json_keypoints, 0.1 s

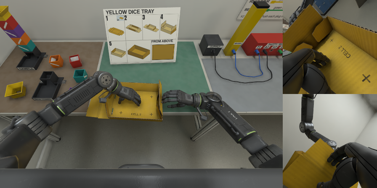R 421 -120 869, 5 82 -58, 3 58 82, 46, tips 13 10 105, 17 69 105, 3 69 105, -11 70 102, -23 71 92. L 454 62 814, 1 -2 -100, 10 99 -2, 81, tips 13 11 103, 18 -89 104, 3 -90 105, -11 -90 102, -24 -88 86. Base. Head 0 57. Camera 121 -1 1425, 54 0 -84, 0 -100 0
{"right": {"points": [414.9, -218.0, 938.3, 419.9, -139.2, 842.0, 422.1, -101.0, 896.3], "thumb": [12.8, 9.9, 104.5], "index": [17.5, 68.9, 105.1], "middle": [3.4, 68.9, 105.1], "ring": [-10.6, 69.5, 102.4], "little": [-23.3, 70.8, 91.7]}, "left": {"points": [452.8, 64.3, 933.6, 458.7, 112.1, 812.7, 448.8, 12.0, 814.6], "thumb": [13.0, 11.2, 102.8], "index": [17.7, -89.0, 103.9], "middle": [3.4, -89.8, 105.3], "ring": [-10.5, -90.0, 102.1], "little": [-23.7, -87.9, 85.7]}, "base": [0.0, 0.0, 0.000], "head": [-0.001, 1.001]}

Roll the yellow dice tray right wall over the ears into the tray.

{"right": {"points": [415.5, -217.1, 937.8, 420.5, -138.8, 841.1, 422.7, -100.0, 895.9], "thumb": [12.7, 9.5, 105.4], "index": [18.3, 71.0, 105.7], "middle": [3.4, 68.2, 105.1], "ring": [-10.6, 69.3, 102.4], "little": [-23.3, 70.9, 91.7]}, "left": {"points": [452.8, 62.8, 928.5, 458.2, 112.9, 808.6, 448.4, 13.3, 808.4], "thumb": [12.9, 10.7, 102.9], "index": [17.7, -89.8, 103.7], "middle": [2.5, -86.4, 106.2], "ring": [-10.6, -90.1, 102.1]}, "base": [0.1, 0.0, 0.000], "head": [0.000, 1.001]}
